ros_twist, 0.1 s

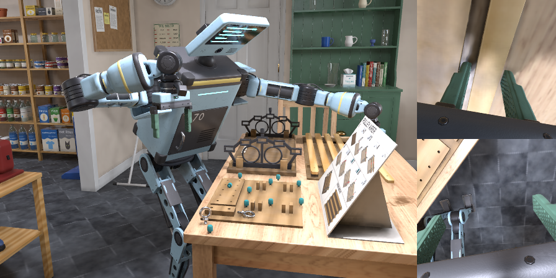R 402 -380 1007, 0 0 -100, 0 -100 0, 110. L 567 615 764, 0 0 -100, 79 62 0, 39. Base. Camera 1326 -1042 1250, -73 64 -23, 66 75 -2

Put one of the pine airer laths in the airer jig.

right_twist: {linear: {x: 0.000, y: 0.000, z: 0.000}, angular: {x: 0.00, y: 0.00, z: 0.00}}
right_gripper: {position: 0.110}
left_twist: {linear: {x: 0.000, y: 0.000, z: 0.000}, angular: {x: 0.00, y: 0.00, z: 0.00}}
left_gripper: {position: 0.001}
cmd_vel: {linear: {x: 0.000, y: 0.000}, angular: {z: 0.00}}
